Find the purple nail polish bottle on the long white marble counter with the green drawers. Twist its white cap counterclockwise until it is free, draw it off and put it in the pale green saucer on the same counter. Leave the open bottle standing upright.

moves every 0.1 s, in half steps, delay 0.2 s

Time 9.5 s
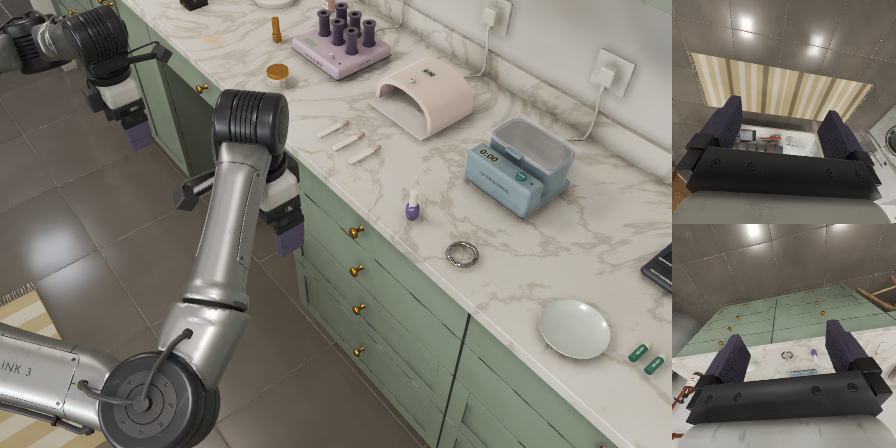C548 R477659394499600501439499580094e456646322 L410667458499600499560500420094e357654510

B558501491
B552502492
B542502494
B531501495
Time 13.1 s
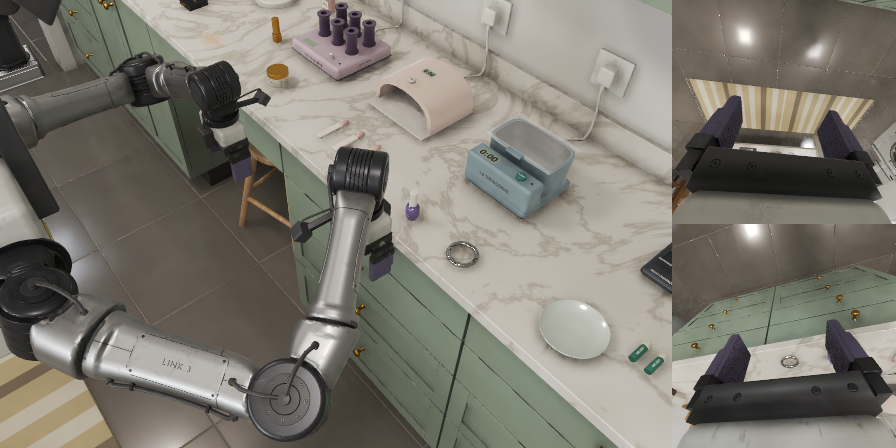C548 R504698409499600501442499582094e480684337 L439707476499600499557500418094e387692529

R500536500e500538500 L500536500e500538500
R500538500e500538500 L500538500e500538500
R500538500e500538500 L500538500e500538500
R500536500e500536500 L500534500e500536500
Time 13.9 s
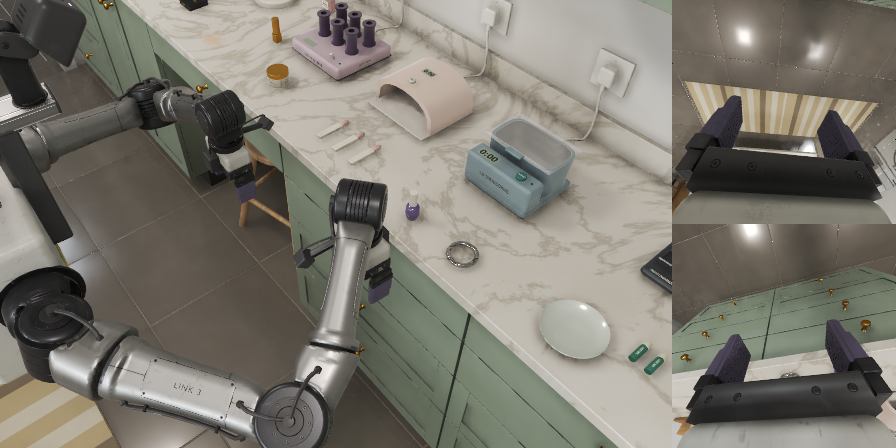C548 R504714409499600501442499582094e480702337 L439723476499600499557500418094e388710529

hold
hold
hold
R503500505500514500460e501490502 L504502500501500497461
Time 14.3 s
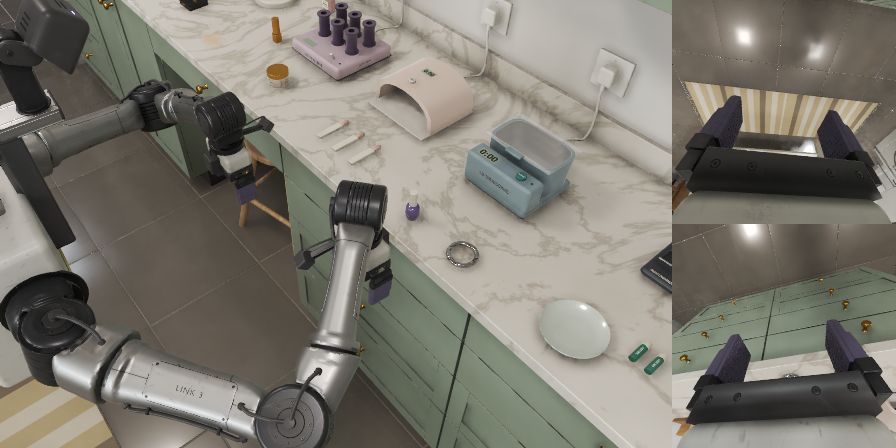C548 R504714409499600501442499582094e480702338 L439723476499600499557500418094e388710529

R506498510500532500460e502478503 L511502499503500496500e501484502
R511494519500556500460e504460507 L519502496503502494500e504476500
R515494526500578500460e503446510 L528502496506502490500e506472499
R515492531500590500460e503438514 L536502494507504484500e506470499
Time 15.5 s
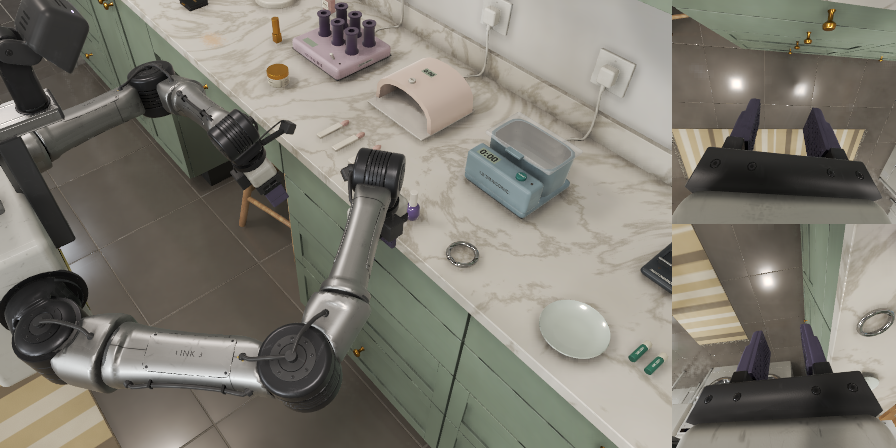C548 R512711423500600500587500549040e482684351 L462724472533593515551496414055e394696525

R517494534502598499500 L557502491512504477500
R516492532500596500500 L556502489512504477500
R516492532500596500500 L555502488511506475500
R516492532499598498500 L556502489511506475500e515518478
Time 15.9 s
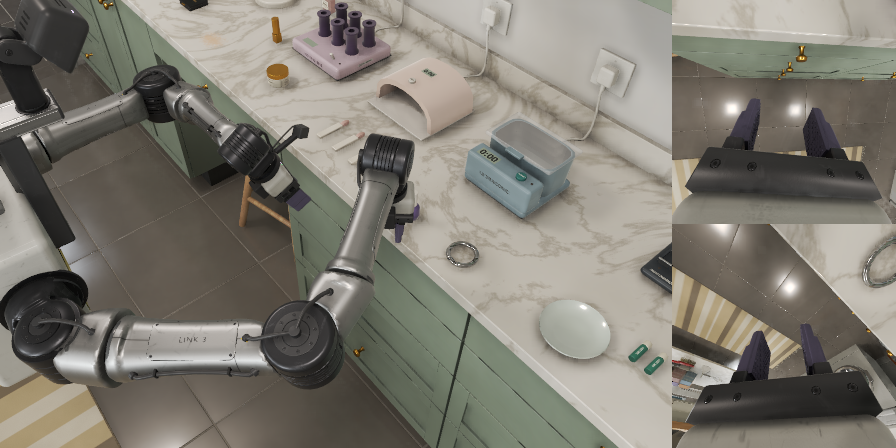C548 R515709430501600500598499478040e483682358 L475724470548585522547496412055e398695520

R516494532499598498500 L556502489511504475500
R518492531500598500500 L555500488511504475500
R519492530500596500500 L555500488513504474500
R518494531500596500500 L555500488513506474500
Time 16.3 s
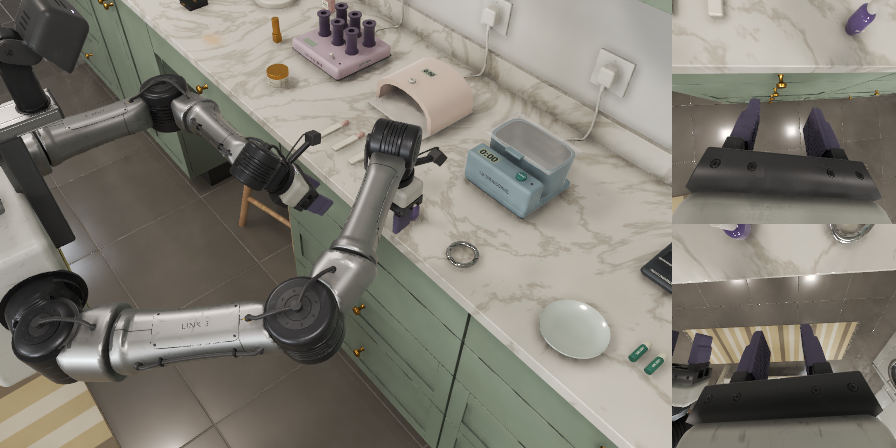C548 R518707437500600499558499418040e483680367 L487724468564573527543495410055e402698514

R516494532499596498500 L554500490511506475500
R516494532499596498500e493484541 L551502490511504475500
R516494532502598499500 L553502489511504475500
R517498530502596499500 L555500488511504475500e516506468
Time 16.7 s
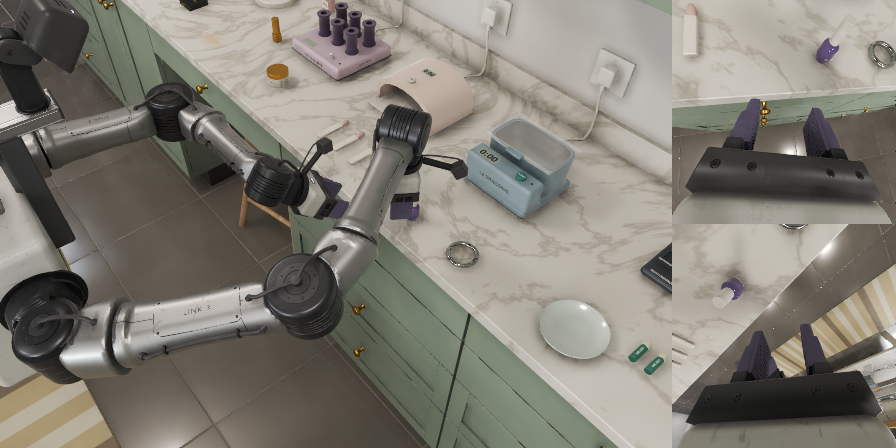C548 R521706445500600498489498401040e482678376 L499724466577557530539496408055e405700508

R517504530500594500500 L555500488511506475500
R516508532500596500500 L553500489511506475500
R516512532500598500500 L550502488510504476500
R515512531499596498500 L546502488511504478500
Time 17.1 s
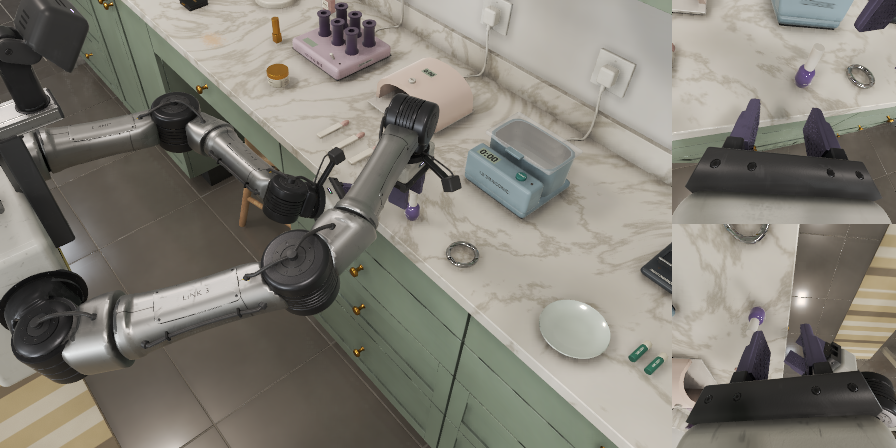C548 R525707452499600499426499433040e481677386 L511724463586539531535498406055e409702501

R517512530499596498500 L543500490510504481500
R517510530500594500500 L536500491506504483500
R514510529500586500500 L528500493506502485500
R509508520500564500500 L519502496504500491500
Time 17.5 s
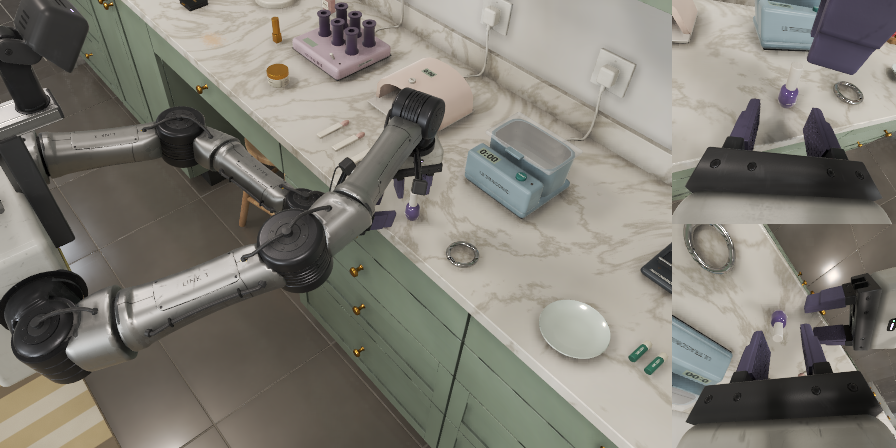C548 R529709459499600500400499499040e478677397 L520724461592524531532500405055e411705494

R507506512500540500500 L510502497502500495500
R505504504500522500500
L501500497
hold
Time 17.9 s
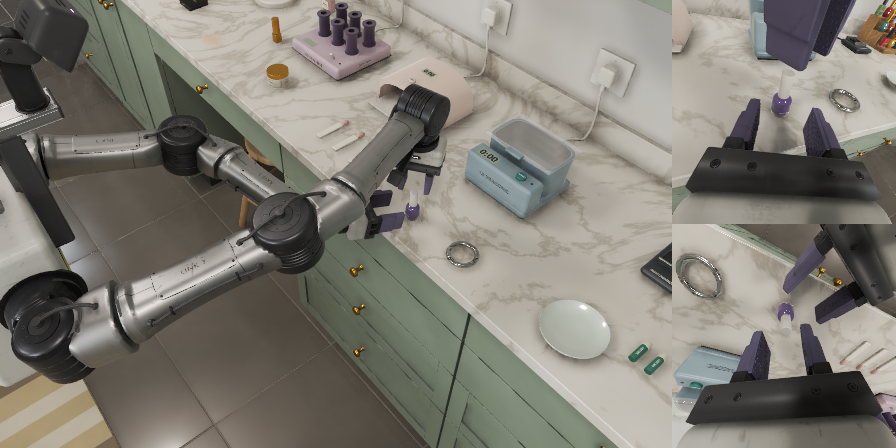C548 R531710462499600500406499533040e475678404 L523724460593519531532500405055e412707491

L502500499
hold
hold
R499504503500502500488 L504502503500502500490
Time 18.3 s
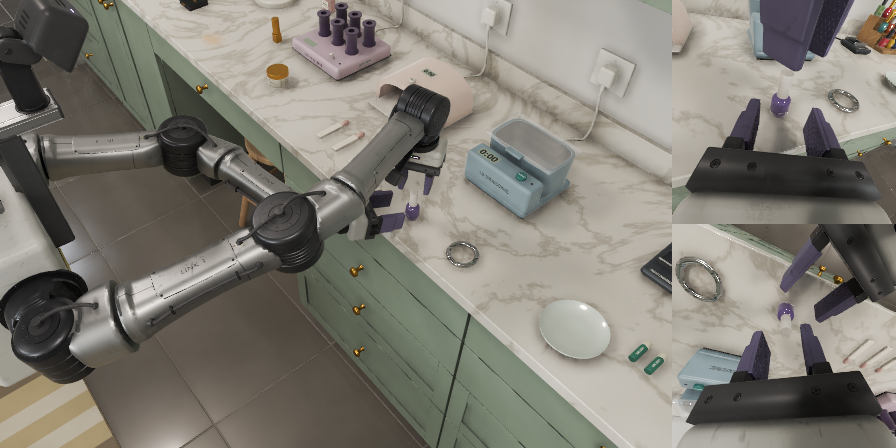C548 R531710462499600500406499534040e475678404 L523724460593519531532500405055e412707490

R499512503500504500500 L510506506
R498526505500506500500 L519510510502500499500e506500483
R500534504500506500500 L527512512e509500475
R500534504500506500500 L533512514
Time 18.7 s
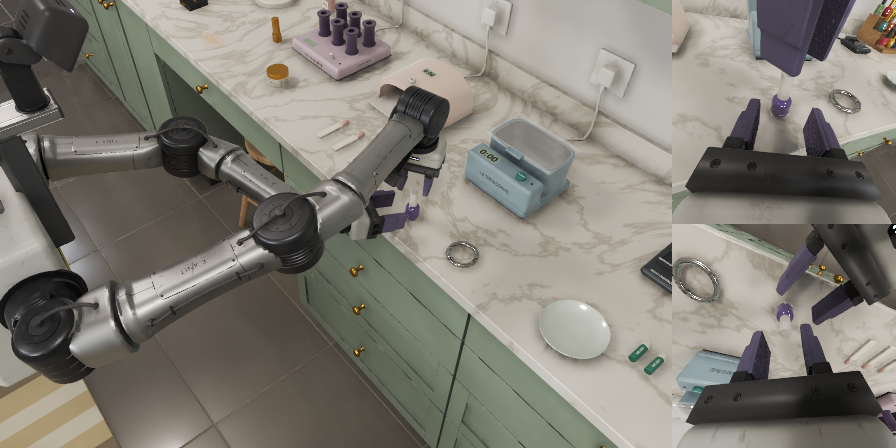C548 R531713463499600500407499536040e475679404 L526725461593519530531500405050e413707489

R500530504500506500500 L532512512
R500520504 L526508510
R501512502 L520504507
L514502504
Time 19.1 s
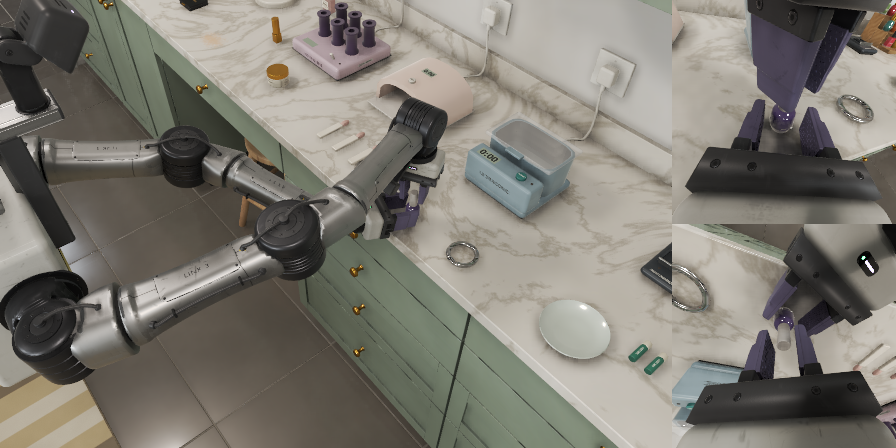C548 R531719464499600500408499540028e476683404 L532727464593518531531501405045e414708481

L508500502
L503500501
hold
R500500500500500500472 L498500501500500500460
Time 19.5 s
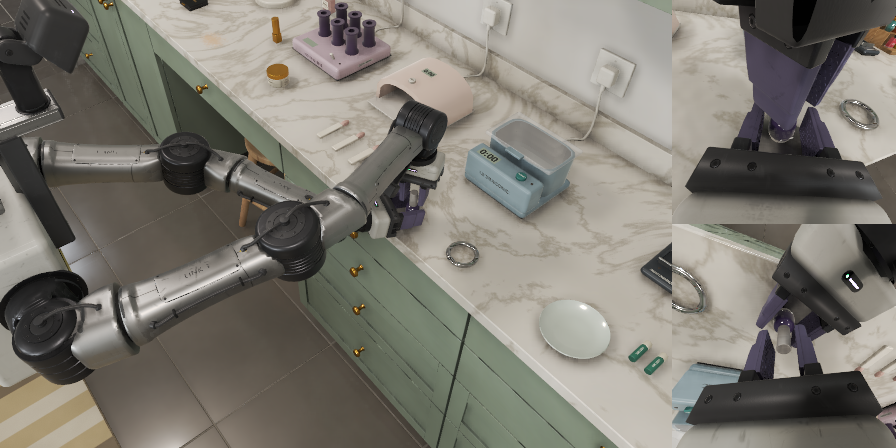C548 R531720464499600500408499540028e476683404 L534727464593518531531501405045e415708479

L500500500500500500460
L500500500500500500460
hold
L500500500500500500460
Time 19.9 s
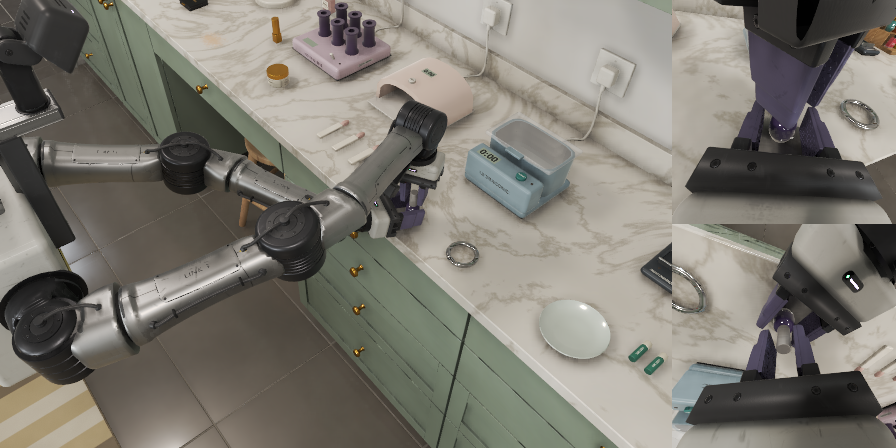C548 R531720464499600500408499540016e476683404 L534727464593518530531501405042e415708479

L500500500500500500467
hold
hold
hold
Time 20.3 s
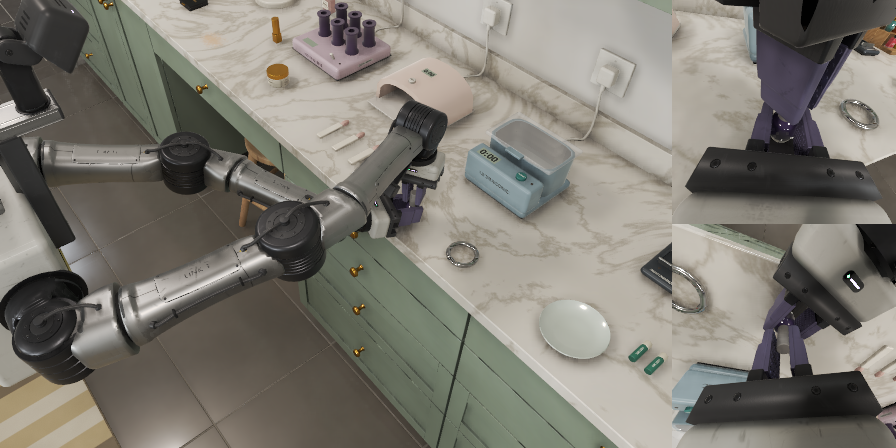C548 R531720464499600500408499540015e476683404 L534727464593518531531501405027e415708479

hold
R498500501500478500500
R498500501500452500500
R500500500500424500500
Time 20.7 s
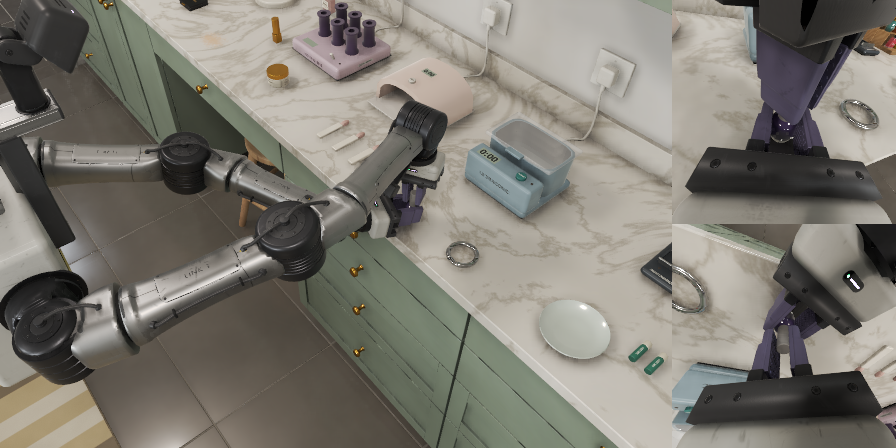C548 R531720464499600500406499534015e476683404 L534727465593518531531500405027e415708479

R500500500500404500500
R500500500500394500500
R500500500500392500500
R500500500500392500500
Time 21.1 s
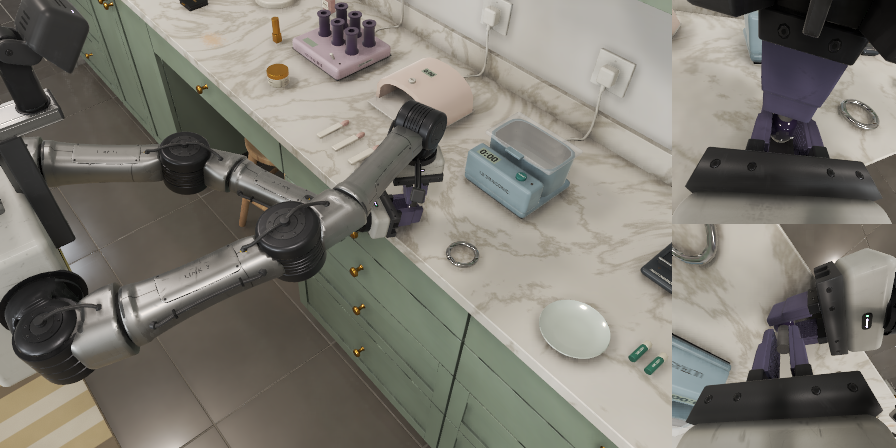C548 R531720464499600499405499469015e476683404 L534727464593518531531501405027e415708479

R500500500500392500500
R501500502500392500500
R501500502500392500500
R501500502500392500500
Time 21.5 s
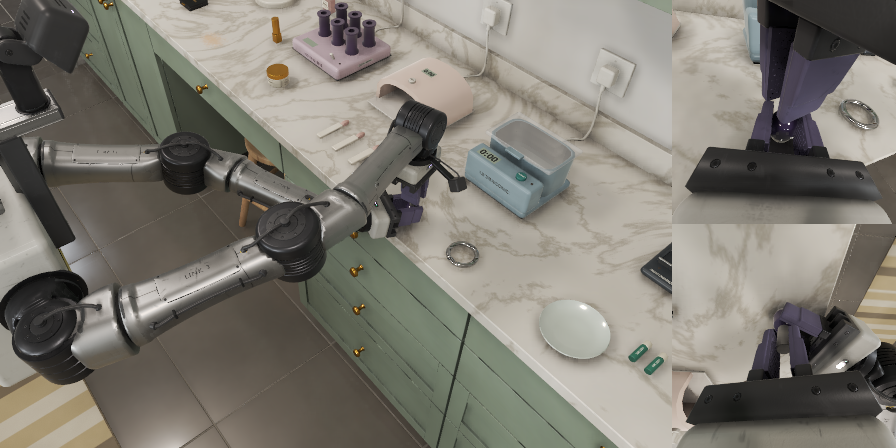C548 R530720463500600498457498410015e476683404 L534727465593518531531501405027e415708479

R500500500501394502500
R500500500503392501500
R498500501502392499500
R498500501500392500500
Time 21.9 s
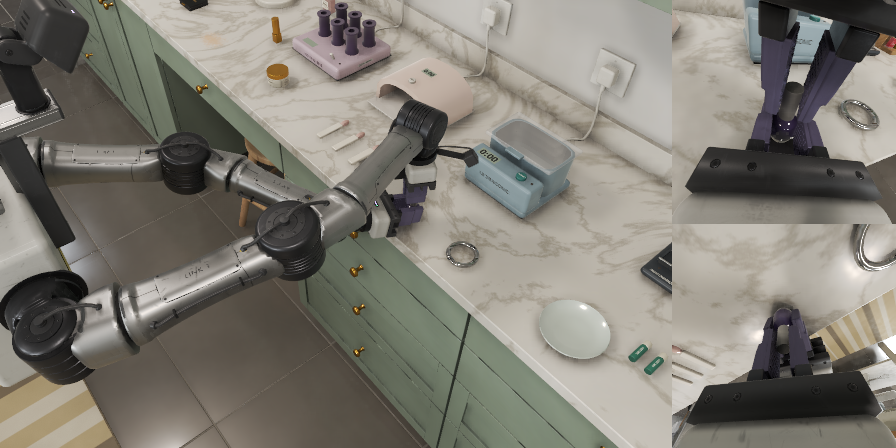C548 R531720462500600499536499407015e476683404 L534727465593519531531501405027e415708479

R499500503500392500500
R499500503501392502500
R498500501501392502500
R498500501500392500500
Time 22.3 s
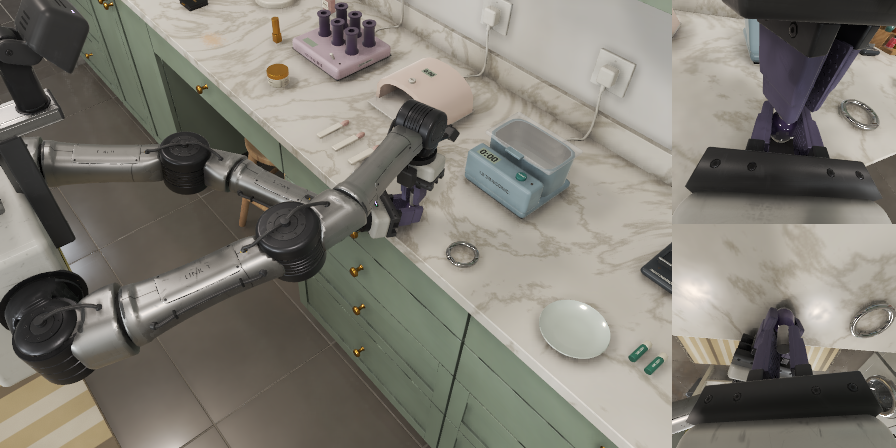C548 R531719462501600499592499461015e476683404 L534727465593518531531500405027e415708479

R498500501500392500500
R498500501501392502500
R499500503501392502500
R499500503500392500500
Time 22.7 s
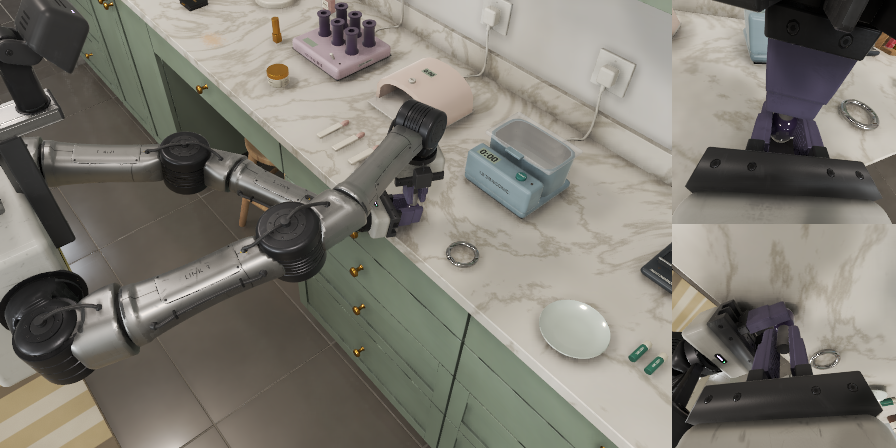C548 R532719462501600501592499540015e476683403 L534727465593518531531500405027e415708479

R498498501500392500500
R498498501500392500500
R498496501500392500500
R500496500500392500500
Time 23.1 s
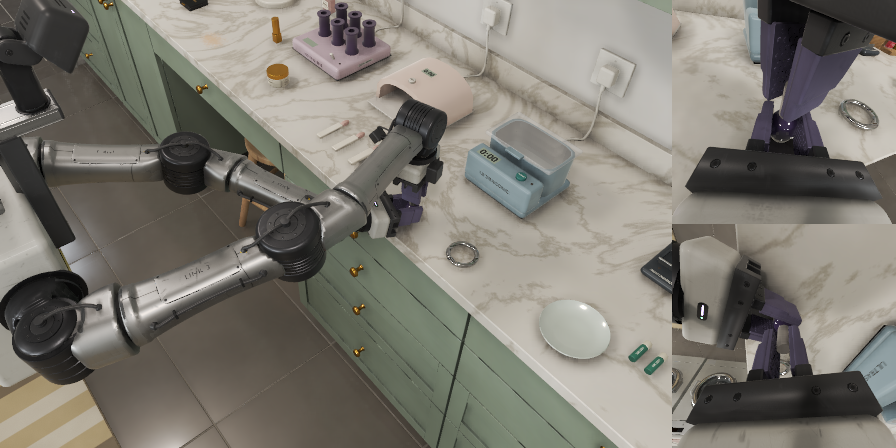C548 R532719463501600501535499594015e476683403 L534727464593518531531500405027e415708479

R500494500501396502500
R500496500498414501500
R500498500500436500500
R500500500500464500500
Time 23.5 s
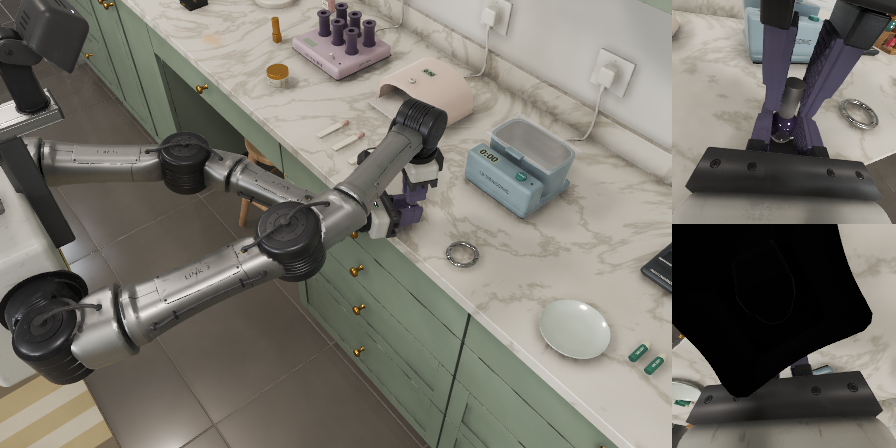C548 R532718464499600501462499593015e476683404 L534727464593518530531501405027e415708479

hold
R500500500500498500500
hold
hold
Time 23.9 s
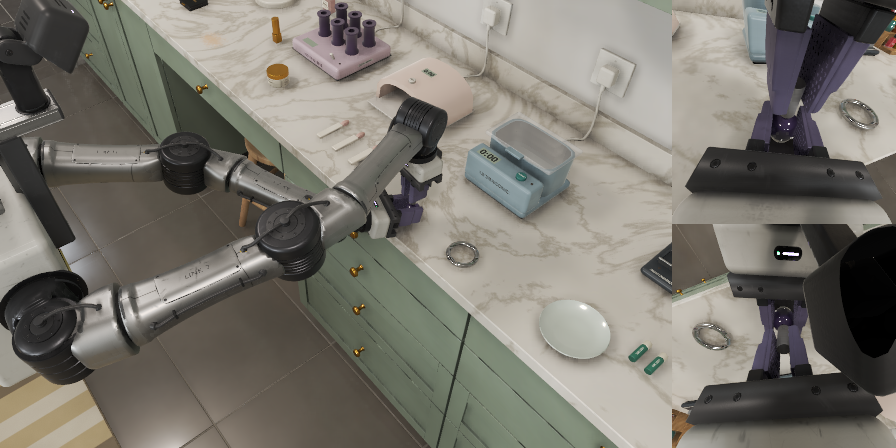C548 R532718464499600501448499585015e476683404 L534727464593518530531501405027e415708479

hold
R500502500
R500504500
R501506502500500500514
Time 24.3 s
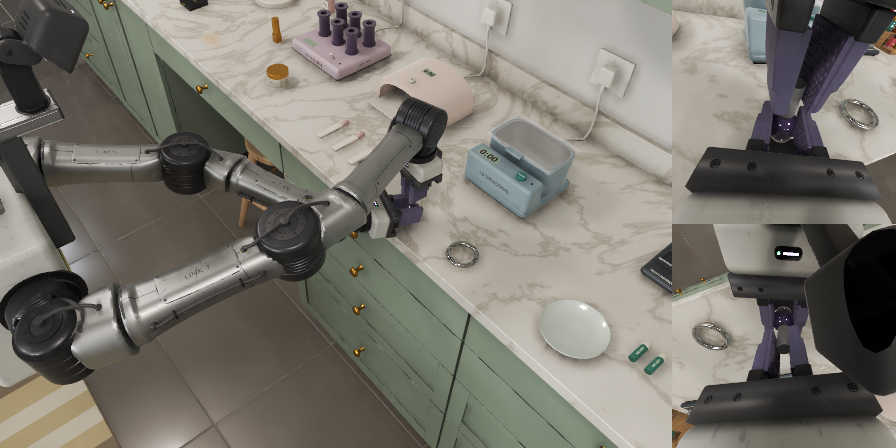C548 R532718464499600501448499585015e476683404 L534727464593518530531501405027e415708479

R501504502500500500512
hold
hold
hold
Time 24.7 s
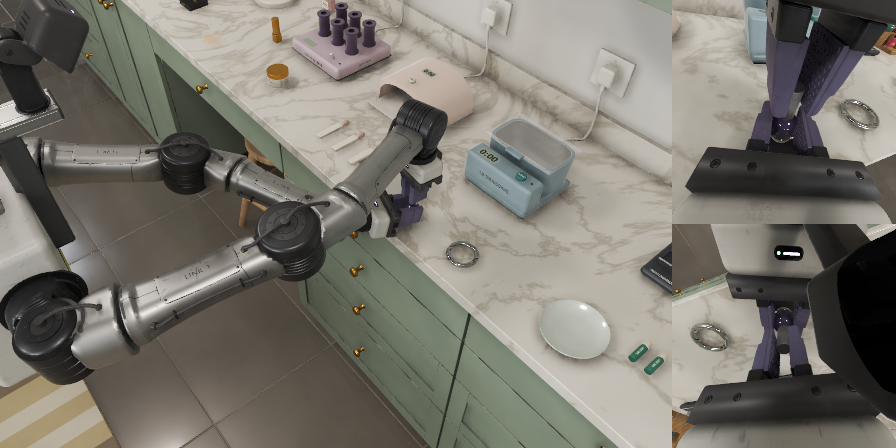C548 R532719464499600501448499585017e476683404 L534727465593518531531501405027e415708479

hold
hold
R500500500500506500500
R499500498500516500500
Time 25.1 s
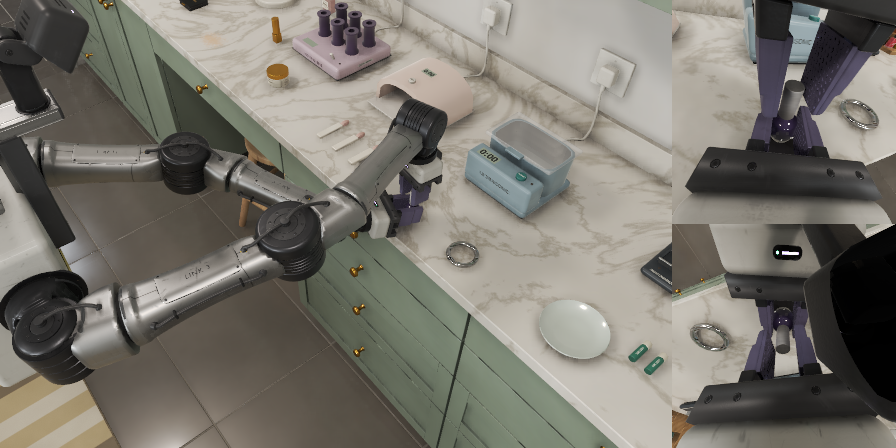C548 R532719464499600501448499585027e476683404 L534727464593518531531501405027e415708479

R499500498500536500500
R500498500500558500500
R500498500500578500500
R500498500500588500500
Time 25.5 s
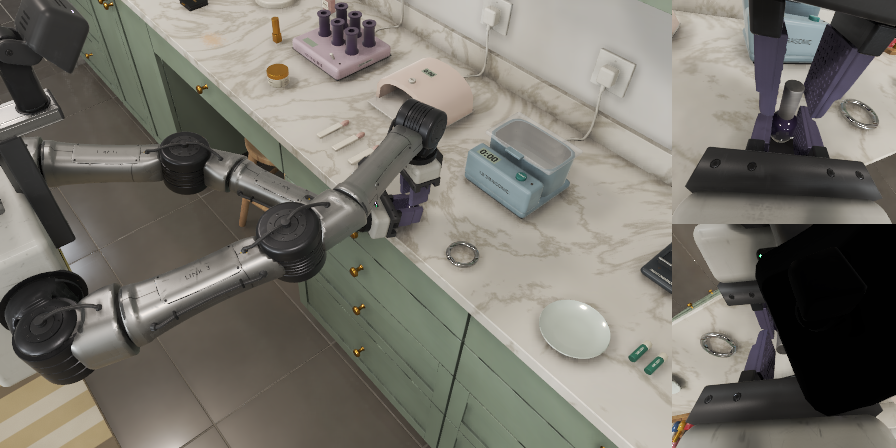C548 R532719464499600501472499596027e476683404 L534727464593518530531501405027e415708479

R500500500500592500500
R500498500500594500500
R500498500500592500500
R500498500500592500500
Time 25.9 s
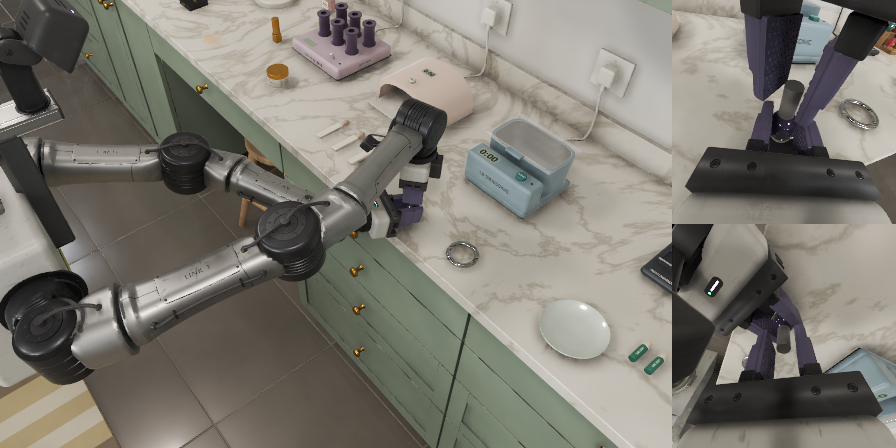C548 R532719463500600501538499592027e476683404 L534727464593518531531501405027e415708479

R500500500500594500500
R500500500500592500500
R500498500500592500500
R500498500500592500500
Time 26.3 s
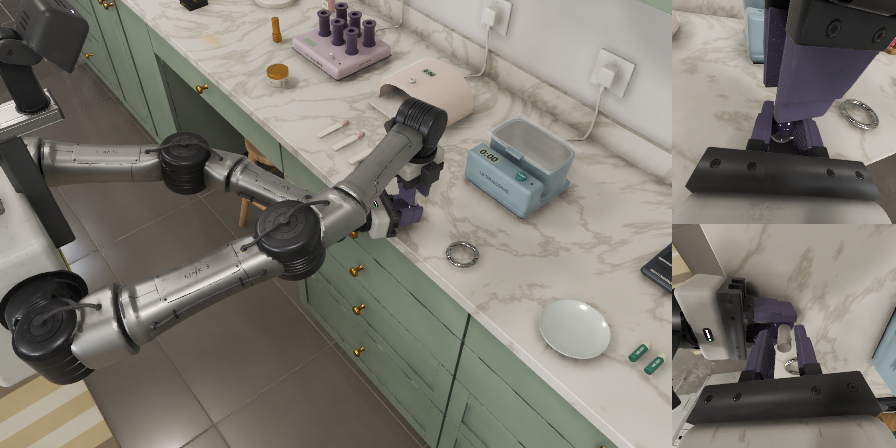C548 R532718462501600501584499554027e476683404 L534727464593518531531501405027e415708479

R501498502500594500500
R500498500500594500500
R500498500500592500500
R502498499500592500500
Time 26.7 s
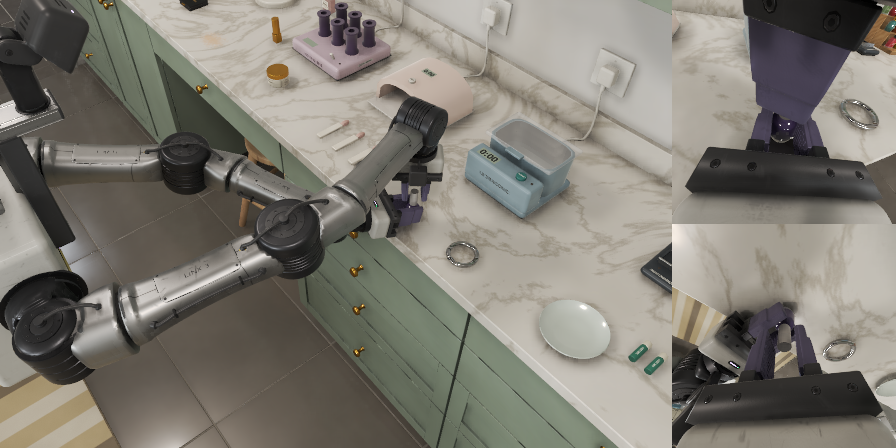C548 R531718462501600500598499478027e475683405 L534727464593518531531501405027e415708479

R500498500499592498500
R500500500500590496500
R502500499499584489500
R502500499496574481500
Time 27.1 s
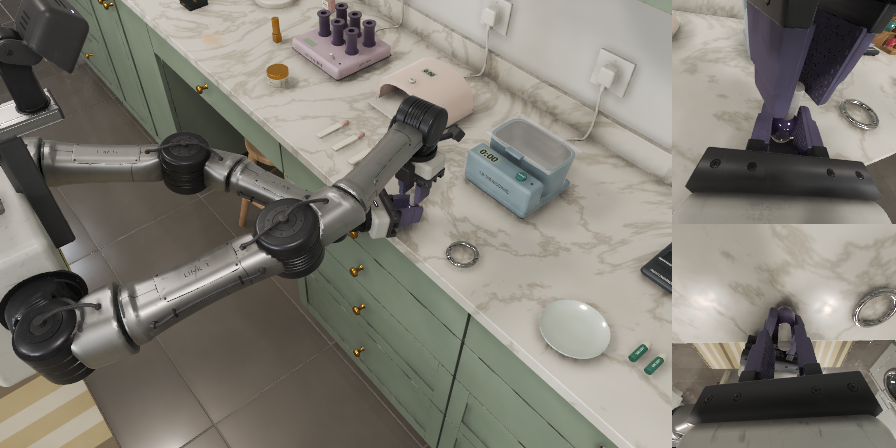C548 R531718462502600499562498422027e476683404 L534727464593518530531501405027e415708479

R503500501495562471500
R506500499492554461500
R506498499488552458500
R503500498488550458500
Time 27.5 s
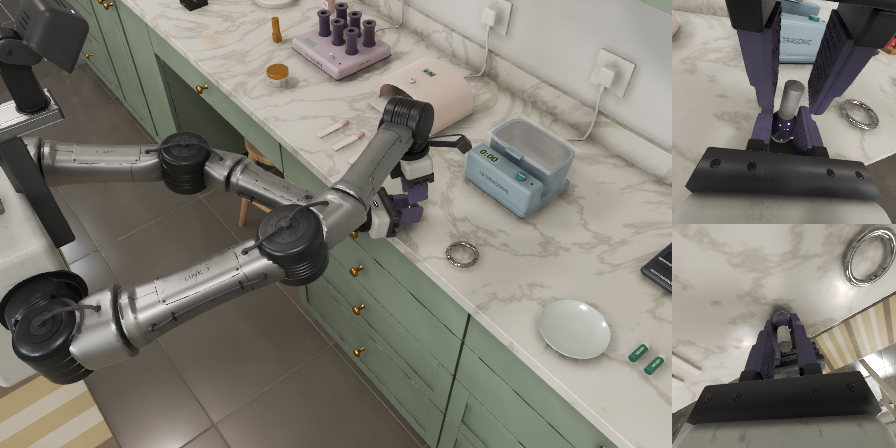C548 R531718462521597490516487402027e477681400 L534727464593518530531501405027e415708479

R502500499487550457500
R503498498487550457500
R502496499488550458500
R501496497487550457500
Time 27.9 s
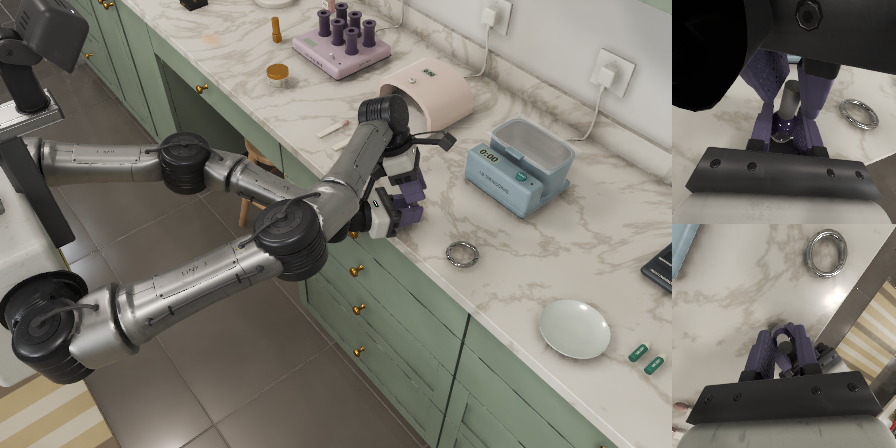C548 R532718462543585469473479406027e475680404 L534727464593518531531501405027e415708479

R500496496485550458500
R498496497486548459500
R496496497488548458500
R498498497487544461500
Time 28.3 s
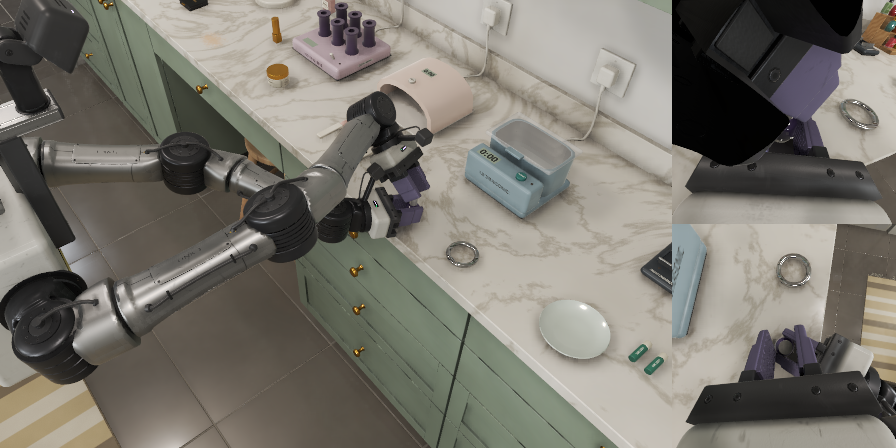C548 R532717461550566444435486425027e469683416 L534727464593518531531501405027e415708479

R497498499491532471500
R496498500495520482473
R499498498498510492500
R501500497498504497500
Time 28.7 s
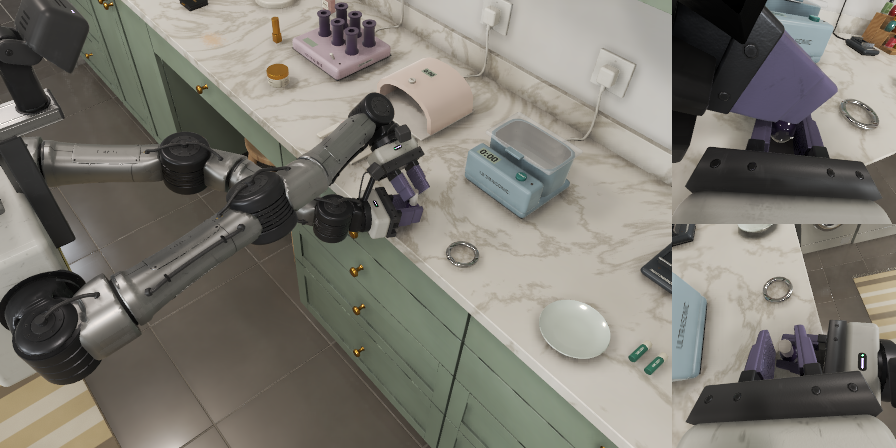C548 R532717461547551428417498445027e459691430 L534727465593518531531501405027e415708479

hold
hold
hold
hold
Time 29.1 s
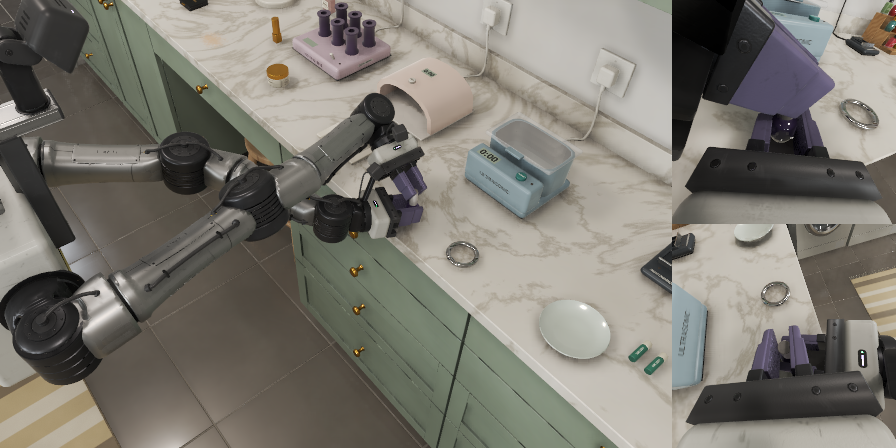C548 R532717461546550427416499446015e457692433 L534727464593518531531501405027e415708479

hold
R501496502
R501490502
R502476499500498500500e506482494
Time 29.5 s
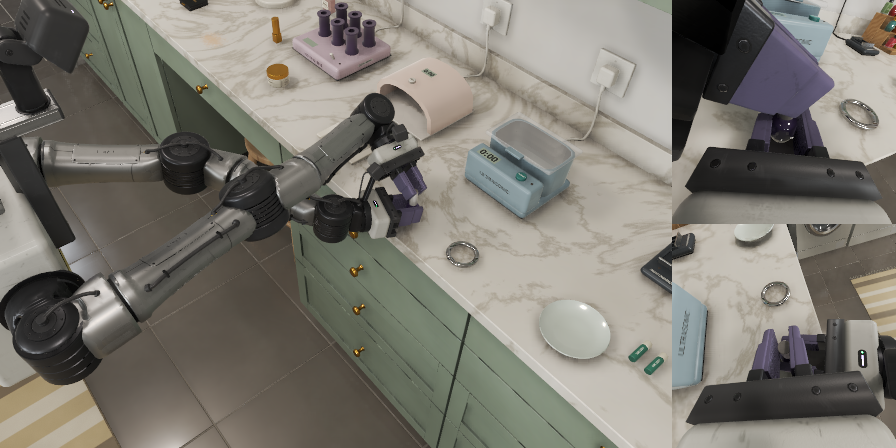C548 R532716461547550427416499446015e456693433 L534727464593518531531501405027e415708479

R508462493500496500500
R521466479500492500500
R532478466500486500500
R543486453500480500500e559450412 L502500499500500500525
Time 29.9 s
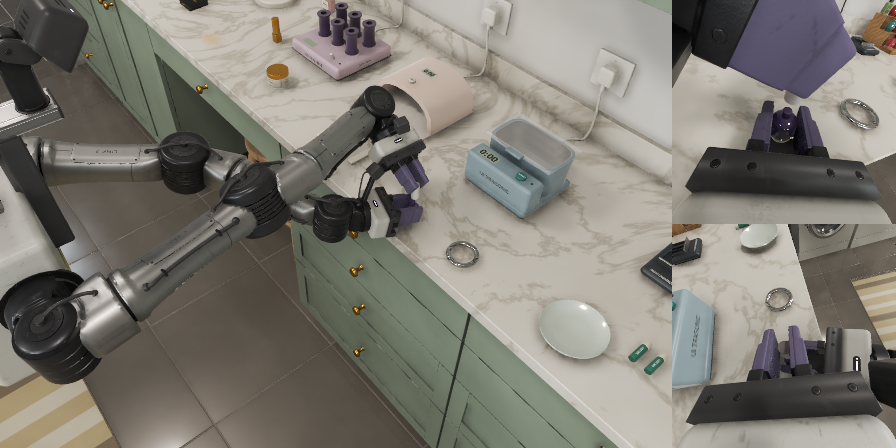C548 R534710459549550428418499443015e461686428 L534727465593518530531501405027e415708479

R556496441501472502500 L500500500
R567504428501464502500
R572506421500462500500
R572506421500462500500 L499500498
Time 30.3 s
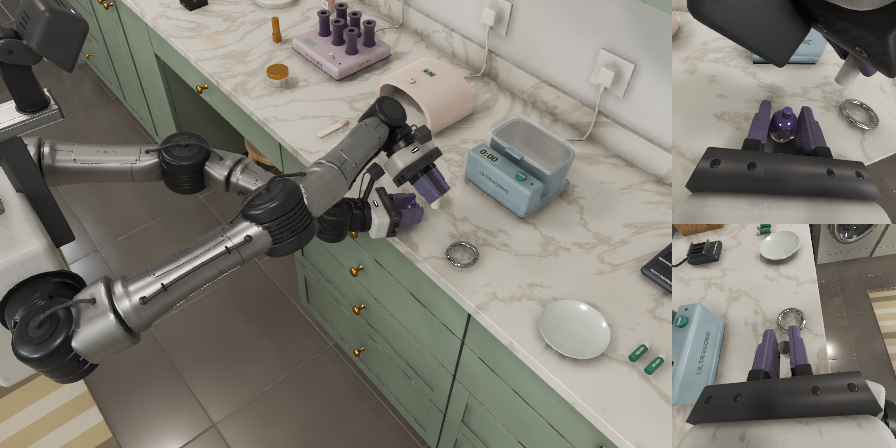C548 R546709447562550440431499428015e474677405 L534728465593518530531501405041e415708479

R572510423501462502500 L494500497
R572510423500462500500 L484500495
R572510423500462500500 L466498489
R572508423502462499500 L448494485e487492558
